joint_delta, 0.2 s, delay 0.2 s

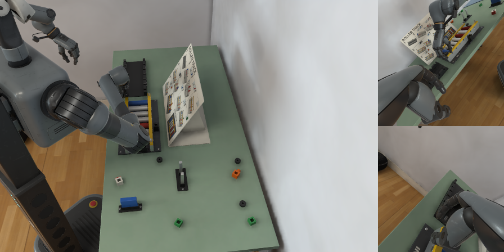R joints 31 14 -61 97 20 -62 22, 475 137 854, 0 -1 -100, 62 79 0, 30, tips 17 24 124, 26 70 125, 6 70 125, -13 40 66. L joints 47 113 -75 114 146 -41 -79, 409 418 952, 1 -1 -100, -50 86 -1, 14, tips 17 -25 124, 25 -67 125, 6 -44 75, -13 -41 66. Torso joints 714. Base. Camera -231 -931 1932, 52 46 -72, 67 -74 1

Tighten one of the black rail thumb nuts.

R508546539502591525400501t500500500i500500500m500499500r500500500 L500500501502497501505501t500500500i500500500m500500500r500500500 B500500501
